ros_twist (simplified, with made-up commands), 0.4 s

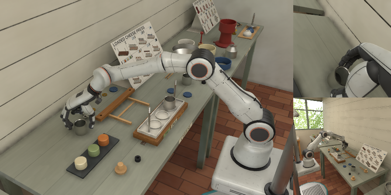R 824 182 882, 0 0 -100, 92 39 0, 76, tips 22 18 177, 33 115 178, 9 115 178, -14 57 94, -31 55 84. Camera 95 1032 1772, 34 -75 -56, -91 -41 0

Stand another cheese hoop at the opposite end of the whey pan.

twist: {linear: {x: 0.001, y: 0.002, z: 0.000}, angular: {x: 0.00, y: 0.00, z: 0.00}}
gripper: {position: 0.074}
thumb: {thumb_x: 0.000, thumb_y: 0.006, thumb_z: 0.000}
index: {index_x: 0.000, index_y: -0.006, index_z: 0.000}
middle: {middle_x: 0.000, middle_y: -0.006, middle_z: 0.000}
ring: {ring_x: 0.000, ring_y: 0.000, ring_z: 0.000}
little: {little_x: 0.000, little_y: 0.000, little_z: 0.000}
